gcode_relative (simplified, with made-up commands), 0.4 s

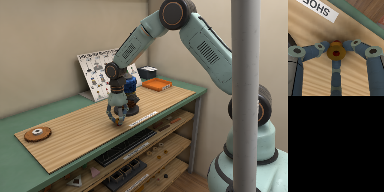R 483 108 36, 0 0 -100, 0 100 0, 27, tips 0 -21 146, 19 11 146, -17 11 146. Base. Camera -182 671 535, 61 -68 -40, -75 -67 0

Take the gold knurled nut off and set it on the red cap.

G91 G1 X0.1 Y0.0 Z-0.3 A0.0 B0.0 C0.0 S28.8
M100 (thumb) -1.0 -20.5 9.2
M100 (index) 26.5 17.1 15.1
M100 (middle) -22.3 13.1 12.4
